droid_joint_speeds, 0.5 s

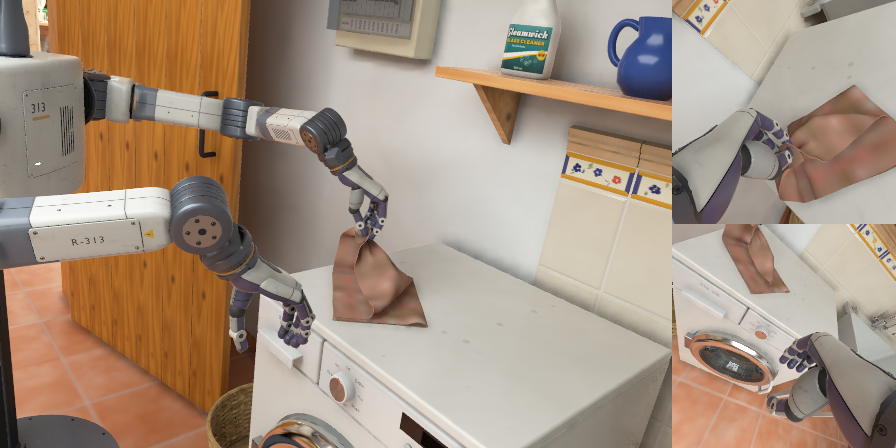R joints 74 57 -69 83 93 -62 -20, 631 -305 944, 0 0 -100, 74 67 0, 51, tips 15 15 124, 21 80 126, 4 81 125, -12 82 122, -27 83 109. L joints 84 22 -78 70 50 -78 60, 727 119 967, 0 0 -100, -98 -21 0, 0, tips 19 -48 121, 22 -62 125, 3 -48 124, -12 -51 122, -28 -53 109. Torso joints 650. Base. Camera 783 -977 1361, -10 94 -33, 98 14 11

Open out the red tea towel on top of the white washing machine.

[-0.01, 0.01, 0.00, 0.01, 0.00, 0.01, -0.01, 0.46, 0.000, 0.000, 0.000, 0.000, 0.000, 0.000, 0.000, 0.000, 0.000, 0.000, 0.000, 0.000, 0.000, 0.000, 0.000, -0.04, 0.37, 0.00, 0.27, 0.07, 0.07, -0.07, 1.00, 0.000, 0.000, 0.000, 0.000, 0.000, 0.000, 0.000, 0.000, 0.000, 0.000, 0.000, 0.000, 0.000, 0.000, 0.000, 0.001, 0.000, 0.000, 0.000]
